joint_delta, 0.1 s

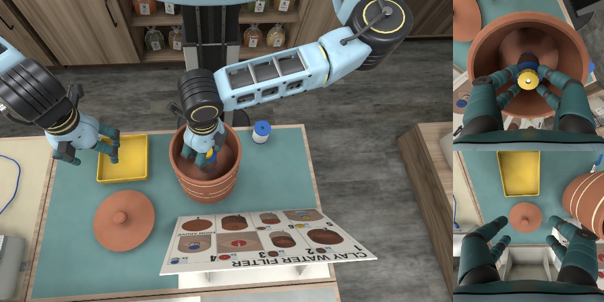R joints 73 64 -75 112 82 -92 -43, 441 -269 281, 0 0 -100, 0 100 0, 62, tips 18 -39 131, 19 39 131, -19 39 131, -19 -40 131. L joints 82 11 -95 89 -98 83 -140, 427 -34 229, 0 0 -100, -77 64 0, 27, tips 19 21 131, 19 -21 131, -19 -21 131, -19 22 131. Torso joints 864. Base. Camera 686 -19 818, -40 5 -92, 7 100 3

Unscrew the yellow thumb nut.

R500500500500500500500501t500500500i500500500m500501500r500499500 L503498497496503499418501t500500500i500500500m500500500r500501500 B500500500
